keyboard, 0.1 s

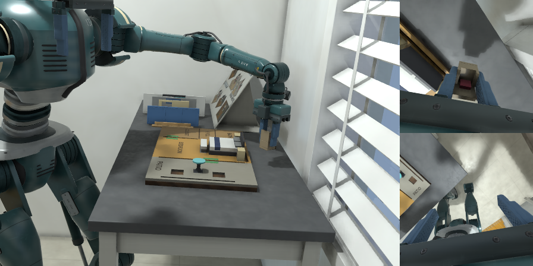R -218 108 843, 0 100 0, -48 0 -88, 110. L 238 403 1229, 1 100 0, 62 -1 -79, 33. Base. Camera 487, 2 31 95, 100 -7 0

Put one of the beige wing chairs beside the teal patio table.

L> a11 r1 s11 q4 x11
